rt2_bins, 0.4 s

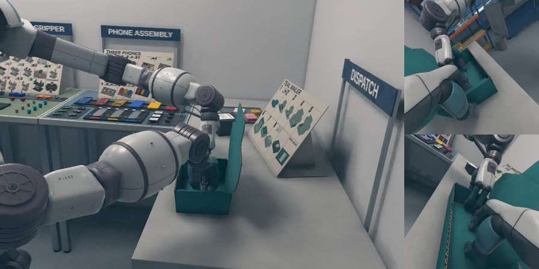R 744 6 876, 7 3 -100, 44 90 6, 36, tips 21 30 153, 30 86 154, 6 86 154. L 747 149 880, 6 0 -100, 5 100 0, 16, tips 22 -41 152, 30 -78 153, 6 -77 153. Base. Camera 706 -994 1447, 2 93 -36, 100 -1 4

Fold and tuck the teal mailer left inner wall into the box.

0 128 128 128 128 128 128 181 128 129 128 128 128 128 128 128 128 129 129 128 128 128 128 255 128 124 126 128 131 127 129 131 128 128 128 128
